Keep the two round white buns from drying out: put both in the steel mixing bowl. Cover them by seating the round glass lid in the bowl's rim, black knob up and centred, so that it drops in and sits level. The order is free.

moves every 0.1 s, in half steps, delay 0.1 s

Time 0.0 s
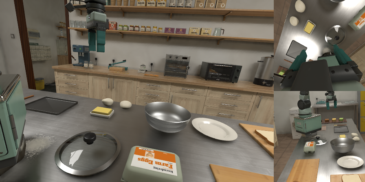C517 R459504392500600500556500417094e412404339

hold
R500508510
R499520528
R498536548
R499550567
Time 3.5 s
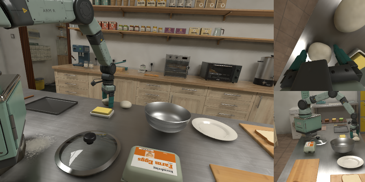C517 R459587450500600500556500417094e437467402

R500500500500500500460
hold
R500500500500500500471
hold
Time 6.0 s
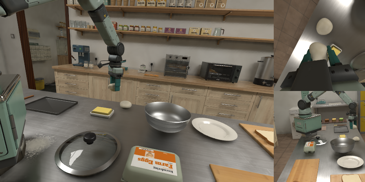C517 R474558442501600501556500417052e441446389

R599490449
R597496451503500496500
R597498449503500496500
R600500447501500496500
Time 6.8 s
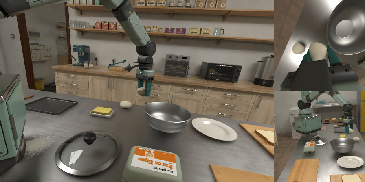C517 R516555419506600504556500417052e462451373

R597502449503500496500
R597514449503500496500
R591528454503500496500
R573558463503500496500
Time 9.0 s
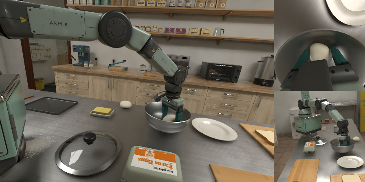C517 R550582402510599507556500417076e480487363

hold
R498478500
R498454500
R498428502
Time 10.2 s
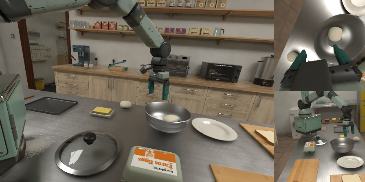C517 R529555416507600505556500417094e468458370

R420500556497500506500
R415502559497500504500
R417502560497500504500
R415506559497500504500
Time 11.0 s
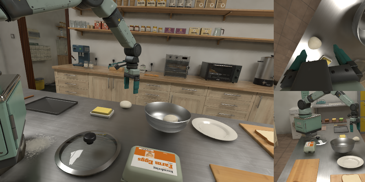C517 R493560442502600501556500417094e451454387

R480538513
R493524505
hold
hold
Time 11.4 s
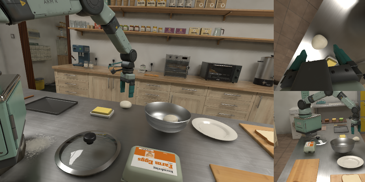C517 R489566445500600499556499417094e450460391

hold
R500500500
R500504500
R500524500
R500550500
R500572498
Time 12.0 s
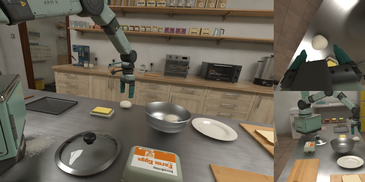C517 R489569445500600500556500417094e450461392

R498582498
R500568498
R500544500
R500524500
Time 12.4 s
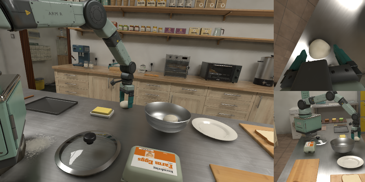C517 R489584444500600499556500417094e452472394

hold
hold
hold
R500500500500500500462
hold
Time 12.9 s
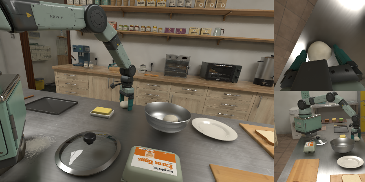C517 R489587444500600500556500417094e452475395

hold
hold
hold
hold
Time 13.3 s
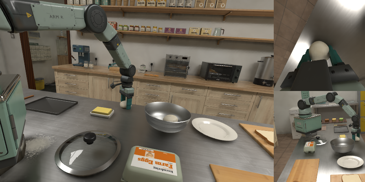C517 R489587444500600500556500417057e452475395

R500500500500500500497
hold
R500490500
R500474500
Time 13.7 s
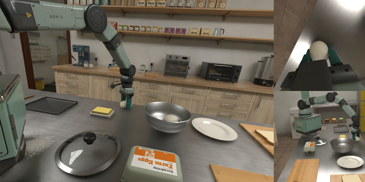C517 R489587444500600500556500417054e452475395

R502452498
R505430497
R509422491500500502504
R519424485
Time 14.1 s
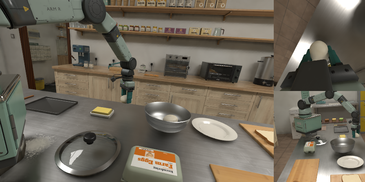C517 R489575444500600500556500417054e451467393

R524438480
R519456483500500500495
R512474490
R505490495
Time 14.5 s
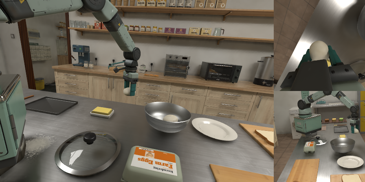C517 R493563440500600500556500417054e452457388

hold
hold
R500500500
hold
R500500500500500500504
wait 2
R512488486500500500496
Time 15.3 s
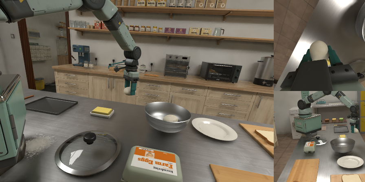C517 R494562440500600500556500417057e452457388

R527478468498500502500
R543474448497500504500
R556472432497500504500
R561478423497500504500
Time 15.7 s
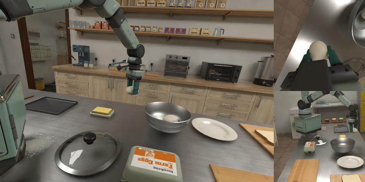C517 R499559433499600499556500417054e455454383

R563490423497500506500
R563496421497500506500
R563498421497500504504
R566500419495500503500
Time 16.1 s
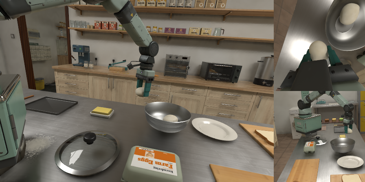C517 R513555416495600497556500417053e463453374

R563506421495500505500
R561520425497500506495
R555540434497500504500
R540566452
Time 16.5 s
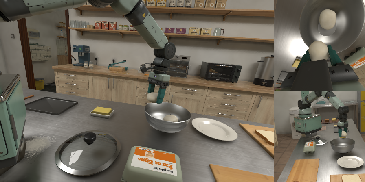C517 R527557398491599495556500417058e471458365

R525582470498500502500
R512582486
R505572495
R500554500
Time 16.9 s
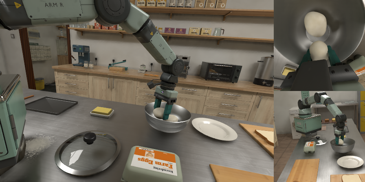C517 R533574391489599493556500417053e478473363

R500536500500500498504
R500518500
hold
R500500500500500500495
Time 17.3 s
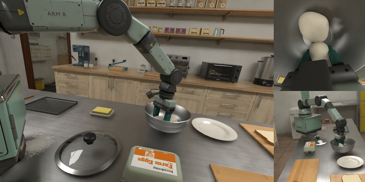C517 R533582390490599493556500417058e479479363

hold
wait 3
R500500500500500500527
hold
hold
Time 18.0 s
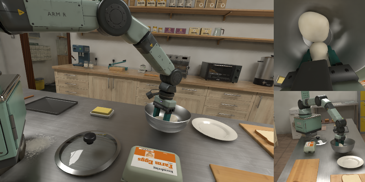C517 R533583390490599493556500417053e479479363

hold
hold
hold
hold
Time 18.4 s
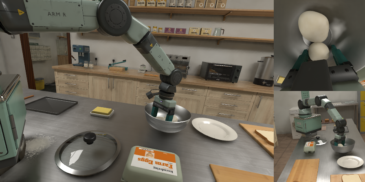C517 R533583390490599493556500417080e479479363

hold
R500476500
R500448500
R496422499
R489406494
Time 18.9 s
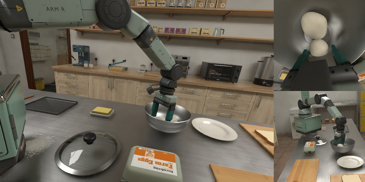C517 R533575390490599493556500417080e478474363

R474404484
R454416470502500498500
R434444459
R419470448502500498500
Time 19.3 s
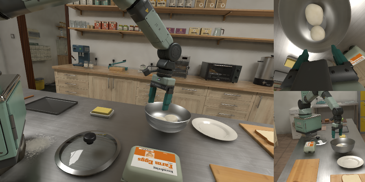C517 R525556386491599494556500417080e472454359

R414488445503500496500
R412496443
R410500441500500498500
R412500443503500496500
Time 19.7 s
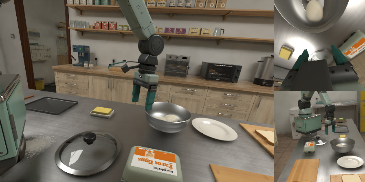C517 R506553374494600496556500417080e462435353

R410500445
R410500445502500498500
R412502443502500498500
R412506443502500498500
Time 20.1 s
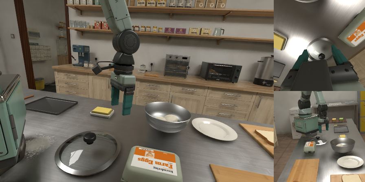C517 R486553361497600498556500417080e453424347

R412514443501500496500
R419522448501500496500
R441530464
R467532478502500500500
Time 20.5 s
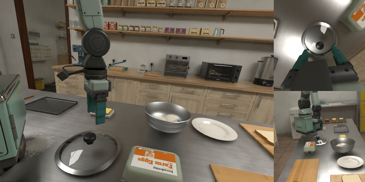C517 R468557350500600499556500417080e448419343

R487520492
R496506497500500500500
R500500500
hold
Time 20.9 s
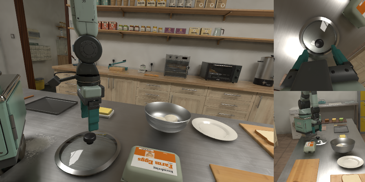C517 R465561348500600500556500417080e451422343

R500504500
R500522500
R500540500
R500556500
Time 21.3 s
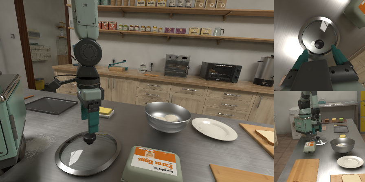C517 R465564348500600500556500417080e453423344

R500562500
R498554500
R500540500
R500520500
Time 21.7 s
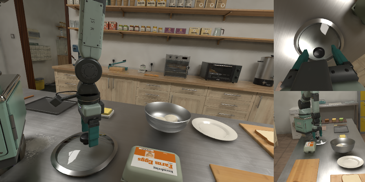C517 R465576348500600500556500417080e463435348

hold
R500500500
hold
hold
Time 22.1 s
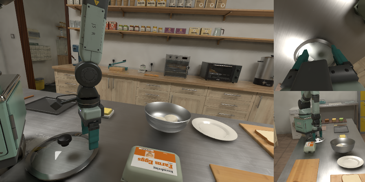C517 R465578348500600500556500417080e465437349

hold
R472498499495500507500
R442496497489500516500
R421494489484500524500
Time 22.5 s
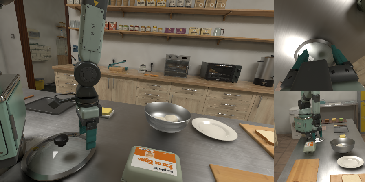C517 R461577348496600497556500417080e465437351

R414494478482500525500
R427496474485500520500
R455498478492500511500
R476500486497500506500
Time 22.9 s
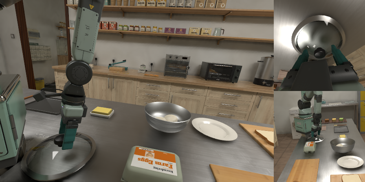C517 R444576344480597486556500417080e462438358

hold
hold
hold
R500500500500500502460
R500500500500500502460
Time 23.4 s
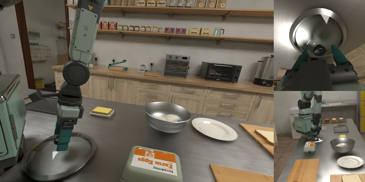C517 R443576343479597486556500417080e462439358

R500500500500500500460
R500500500500500498460
R500500500500500500460
R500500500500500500490
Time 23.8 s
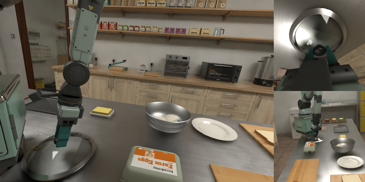C517 R443576343479597486556500417044e463439358

R504490503500500500490
R509474506500500500490
R520456511
R535438520
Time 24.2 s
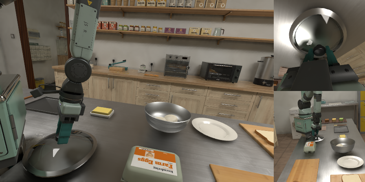C517 R444573344478597485556500417043e461436357

R548432526
R550434526
R545444523
R532460517
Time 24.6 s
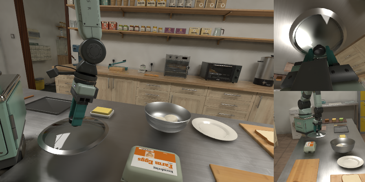C517 R454559349478597486556500417043e450424351

R518474511
R507488505
hold
hold
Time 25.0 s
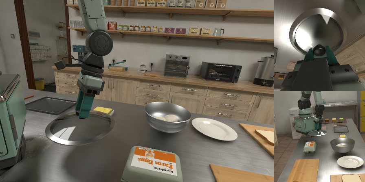C517 R458554351479597486556500417043e446420350

R519484509500492500500
R539468521500484500500
R565462535500476500500
R584466544500472500500
R593480550500470498500
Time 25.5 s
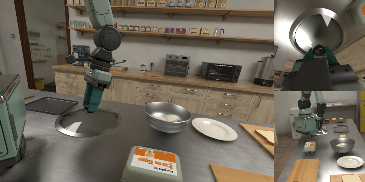C517 R466549355480596483565500424043e445419350

R599492554500468498500
R599498554500468500500
R597498552500470500500
R601498555500468498500
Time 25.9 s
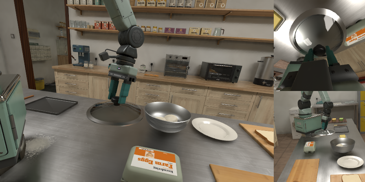C517 R487547366484596479581500442043e452426354

R599500554500468498500
R599500554502468498500
R597498552502470498500
R601498555500468498500
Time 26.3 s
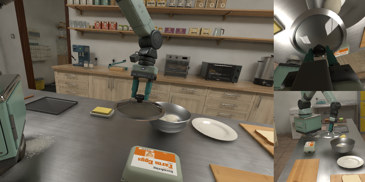C517 R509547378490596476593500463043e461438359

R597500552500470500500
R591502549500478500500
R584504546500488498500
R565514537500494498500
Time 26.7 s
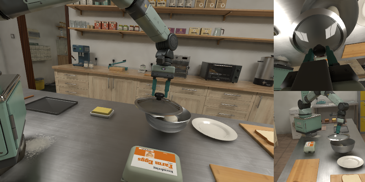C517 R531547389495596474599501484043e471457364

R545526523
R524524512
hold
R502498502
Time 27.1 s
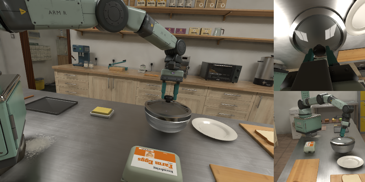C517 R541552395496596474599501487043e476476368

hold
hold
R500500500
R500506500
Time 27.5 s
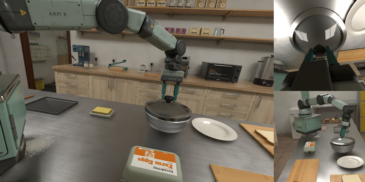C517 R541552395496596474599500487043e476476368

R500508500
R500508500
R500508500
R500510500
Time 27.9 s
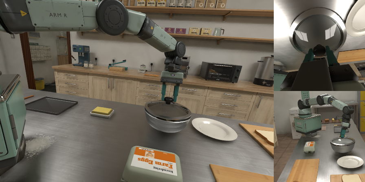C517 R541554395496596474599500486043e476478369

R500510500
R500508500
R500498500
hold
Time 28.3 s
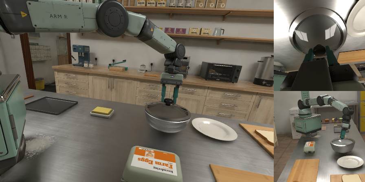C517 R541555395496596474599500486043e476479369

hold
hold
hold
hold
R500500500500500500521
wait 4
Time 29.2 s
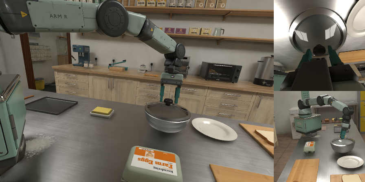C517 R541555395496596474599500486064e476478369

hold
R500496500500500500530
R500480500
R500460500
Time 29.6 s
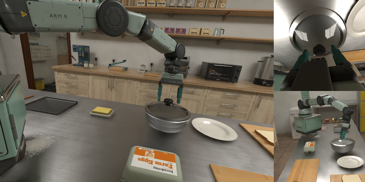C517 R541554395496596474599500486086e476478369

R500438500
R500422500
R500420500
R500426500
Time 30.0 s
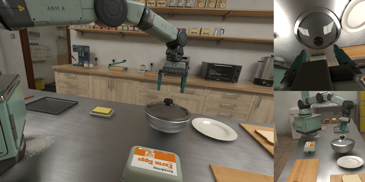C517 R541540395497597474599500486094e475472368

R500442500
R500464500
R500484500
hold
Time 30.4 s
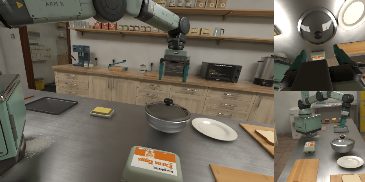C517 R541529395496597474599500487094e474468368

hold
R500500500
hold
hold
